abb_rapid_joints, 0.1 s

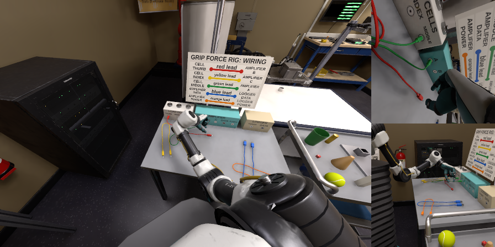R joints 22 7 84 -41 -90 21, 462 -418 65, -37 -44 -82, 76 -65 0, 12, tips 16 28 124, 15 67 125, 7 43 74, -10 40 66, -21 40 59. Torso joints 396. Base. Camera 68 -44 650, 61 -35 -71, -50 -87 0
MoveAbsJ [21.5,7.1,84.0,-40.9,-90.0,20.7], vmax, fine, tool0;
g_MoveTo 12.4;
Set_thumb [15.5,27.5,124.4];
Set_index [15.0,66.7,125.5];
Set_middle [6.6,43.1,73.7];
Set_ring [-10.3,39.8,66.0];
Set_little [-21.4,39.6,59.1];
Set_torso [395.6];
Set_base [0.0,0.0,0.0];

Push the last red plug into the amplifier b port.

MoveAbsJ [19.2,8.4,83.7,-39.7,-87.5,22.4], vmax, fine, tool0;
Set_thumb [16.0,27.9,124.7];
Set_index [14.7,66.5,125.4];
Set_middle [6.5,43.2,73.2];
Set_ring [-10.3,39.7,66.0];
Set_little [-21.8,39.6,58.2];
Set_base [0.0,-0.1,0.0];
